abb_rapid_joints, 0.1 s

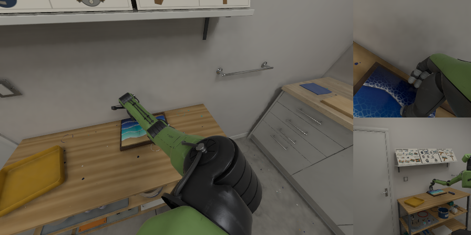R joints 46 20 51 -74 31, 666 -393 902, -9 10 -99, 74 -66 -14, 48, tips 15 15 125, 23 78 126, 6 78 125, -10 40 66. Torso joints 748. Base. Head -57 46. Camera 94 -68 1505, 38 -59 -72, -84 -54 0
MoveAbsJ [46.3,20.0,51.4,-73.5,30.8], vmax, fine, tool0;
g_MoveTo 48.4;
Set_thumb [14.7,14.7,124.7];
Set_index [23.3,78.1,125.8];
Set_middle [6.1,78.1,125.4];
Set_ring [-10.2,40.2,66.0];
Set_torso [748.4];
Set_base [0.0,0.0,0.0];
Set_head [-57.3,45.9];

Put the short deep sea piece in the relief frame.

MoveAbsJ [46.4,20.1,51.4,-73.6,30.7], vmax, fine, tool0;
Set_thumb [14.6,14.8,124.7];
Set_index [23.2,78.0,125.8];
Set_middle [6.2,78.4,125.5];
Set_ring [-10.2,40.2,66.1];
Set_torso [750.9];
Set_base [0.1,0.0,0.0];
